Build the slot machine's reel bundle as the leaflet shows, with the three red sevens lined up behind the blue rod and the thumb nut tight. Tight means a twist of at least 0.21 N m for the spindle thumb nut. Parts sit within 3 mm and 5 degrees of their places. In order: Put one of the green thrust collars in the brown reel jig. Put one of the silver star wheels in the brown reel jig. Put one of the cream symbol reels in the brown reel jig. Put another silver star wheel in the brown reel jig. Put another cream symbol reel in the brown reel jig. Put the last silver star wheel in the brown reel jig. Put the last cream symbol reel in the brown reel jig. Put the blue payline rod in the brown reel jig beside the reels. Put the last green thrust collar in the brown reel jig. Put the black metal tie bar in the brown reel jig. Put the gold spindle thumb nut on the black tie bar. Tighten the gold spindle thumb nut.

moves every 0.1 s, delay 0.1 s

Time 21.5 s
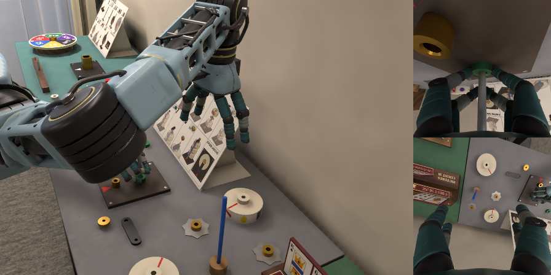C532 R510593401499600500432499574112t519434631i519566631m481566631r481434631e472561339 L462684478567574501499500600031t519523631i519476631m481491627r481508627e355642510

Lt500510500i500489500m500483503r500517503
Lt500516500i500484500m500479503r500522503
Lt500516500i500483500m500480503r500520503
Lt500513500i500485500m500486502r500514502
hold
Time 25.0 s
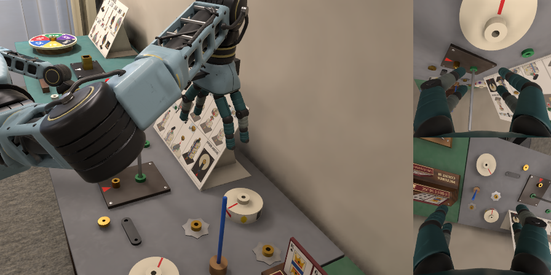C532 R510592401499600500432499574112t519434631i519566631m481566631r481434631e472561339 L422666509559574467549500587055t518535631i519464631m481465631r481535631e315605527

L488511518500509500500
L493506509
hold
hold
L499500500
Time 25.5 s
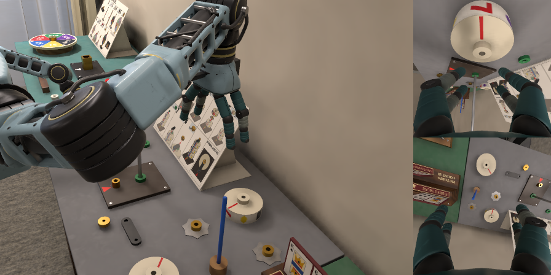C532 R510592401499600500432499574112t519434631i519566631m481566631r481434631e472561339 L420668513557574464554500584055t518535631i519464631m481465631r481535631e315605527

hold
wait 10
R497504507501500499500t500512500i500488500m500488500r500512500
R496510517503501497500
R494516530505502494500t500511500i500489500m500489500r500511500
R493520540507503492500t500510499i500490499m500490499r500510499
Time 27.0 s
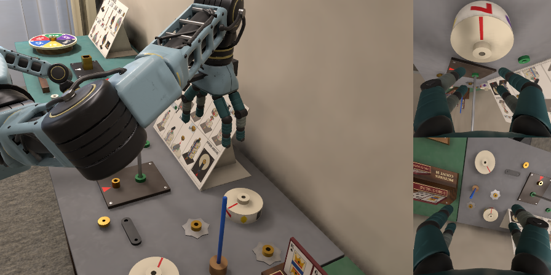C532 R509596408503600503433500575092t519446631i519554632m481554632r481446632e473560340 L420668513557574464554500584055t518535631i519464631m481465631r481535631e315605527

R492523547508503492500t500511500i500490500m500490500r500510500
R492525550509502492500t500511500i500489500m500489500r500511500
R491526550509502492500t500512500i500489500m500489500r500511500
R491525549510502491500t500512500i500489500m500489500r500511500
R490526548510502491500t500506500i500489500m500489500r500511500
